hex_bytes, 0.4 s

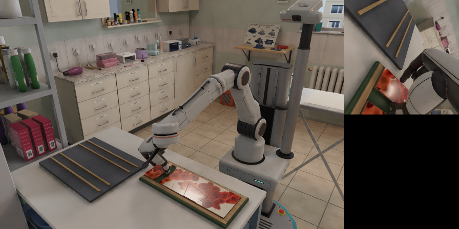R -67 651 917, 28 92 29, -71 -1 71, 37, tips 20 26 177, 21 105 178, 9 64 89, -14 61 80, -31 60 72. Base. Camera 686, -1 41 91, 100 2 0

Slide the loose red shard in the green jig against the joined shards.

800800800800800800ADD8117C680180E84C8008007DA8928037CE8648017DA853800800800
